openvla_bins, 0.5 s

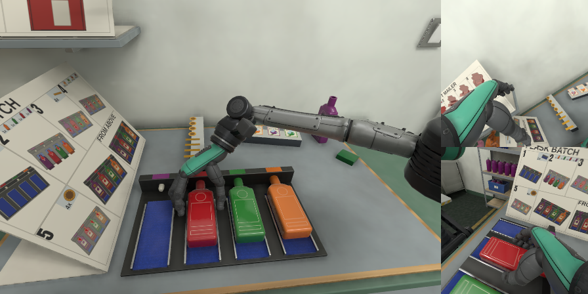R -43 128 447, 5 99 15, -99 7 -12, 69, tips 15 5 124, 21 89 126, 4 89 126, -12 89 121, -27 90 109. L -128 -285 280, -4 65 76, 9 76 -65, 96, tips 15 12 123, 21 -106 124, 4 -106 125, -13 -107 122, -28 -104 102. Base. Head -6 29. Camera 424, 1 -80 -60

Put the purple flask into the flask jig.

135 90 108 135 136 128 181 128 128 128 128 128 128 128 128 128 128 128 128 128 128 128 128 128 128 128 128 128 255 128 128 128 128 128 128 128 128 128 128 128 128 128 128 128 128 128 128 128 128
